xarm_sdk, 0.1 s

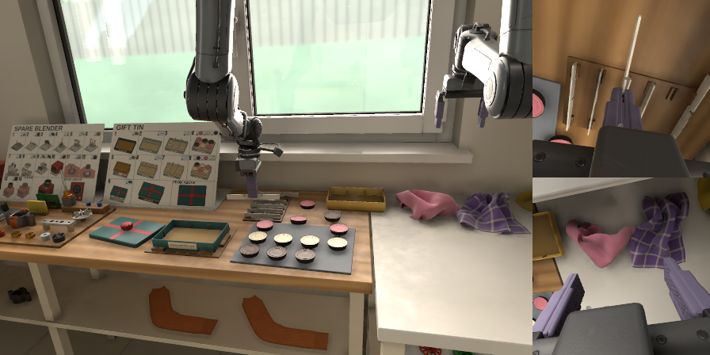R 361 -262 274, 17 0 -98, 0 -100 0, 94. L 334 317 61, 0 0 -100, 100 8 0, 1. Base. Camera -700 4 488, 91 24 -33, 23 -97 -6
right.set_servo_cartesian([361.4, -262.3, 274.1, 179.9, -10.0, 0.2])
right.set_gripper_position(850)
left.set_servo_cartesian([333.7, 317.2, 61.0, -179.8, 0.1, 94.8])
left.set_gripper_position(7)
base.move(0.0, 0.0, 0.0)

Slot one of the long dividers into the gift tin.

right.set_servo_cartesian([361.3, -262.3, 274.0, 179.8, -10.0, 0.2])
left.set_servo_cartesian([275.8, 350.2, 62.0, -179.8, 0.1, 97.8])
left.set_gripper_position(2)
